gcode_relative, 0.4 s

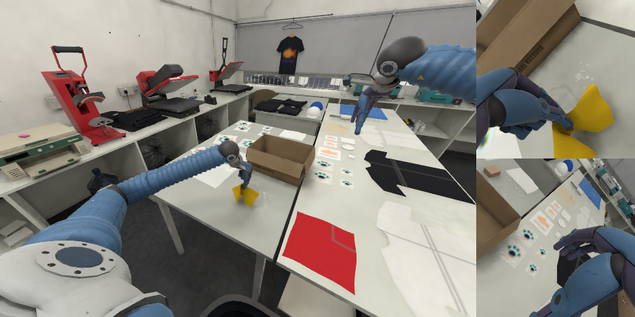R 781 -61 429, 0 0 -100, 100 0 0, 116, tips 15 -27 139, 23 111 142, 6 111 142, -11 112 137. L 605 307 106, -14 -5 -99, -98 17 13, 0, tips 17 -37 144, 15 -50 144, 6 -36 68, -9 -36 58. Camera 80 46 648, 73 41 -54, 49 -87 -1

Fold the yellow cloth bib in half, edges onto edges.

T1 G91 G1 X0.0 Y-0.1 Z0.0
T2 G91 G1 X0.5 Y-3.5 Z9.9 A-12.8 B-2.8 C-8.5 S0.0
